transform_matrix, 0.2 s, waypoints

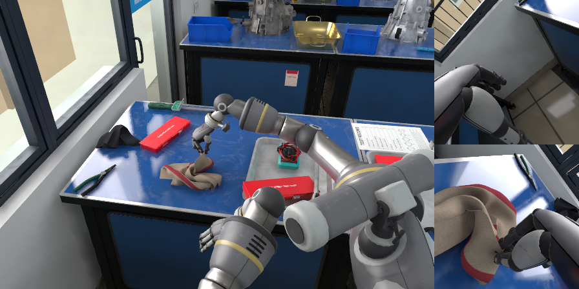R 744 -530 79, -10 -3 -99, 96 27 -11, 0, tips 13 30 105, 20 40 105, 5 41 105, -9 36 47, -18 35 42. L 593 -83 125, 0 0 -100, -100 -1 0, 81, tips 13 10 103, 18 -89 104, 3 -89 105, -11 -90 102, -24 -88 86. Camera 502 497 845, 15 -81 -57, -98 -18 0
right matrix: -0.273 0.956 -0.103 0.744 0.962 0.272 -0.028 -0.530 0.001 -0.107 -0.994 0.079; gripper: 0.000; thumb: 0.013 0.030 0.105; index: 0.020 0.040 0.105; middle: 0.005 0.041 0.105; ring: -0.009 0.036 0.047; little: -0.018 0.035 0.042
left matrix: 0.006 -1.000 -0.001 0.593 -1.000 -0.006 -0.004 -0.083 0.004 0.001 -1.000 0.125; gripper: 0.081; thumb: 0.013 0.010 0.103; index: 0.018 -0.089 0.104; middle: 0.003 -0.089 0.105; ring: -0.011 -0.090 0.102; little: -0.024 -0.088 0.086

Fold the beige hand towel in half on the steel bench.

right matrix: -0.237 0.971 -0.029 0.746 0.971 0.236 -0.050 -0.527 -0.042 -0.040 -0.998 0.103; thumb: 0.014 0.046 0.099; index: 0.018 0.034 0.103; middle: 0.004 0.035 0.102; ring: -0.009 0.036 0.046
left matrix: 0.079 -0.996 0.033 0.596 -0.997 -0.079 -0.023 -0.078 0.025 -0.031 -0.999 0.132; gripper: 0.078; thumb: 0.013 0.006 0.104; index: 0.018 -0.084 0.105; middle: 0.003 -0.085 0.105; ring: -0.011 -0.085 0.102; little: -0.024 -0.085 0.087
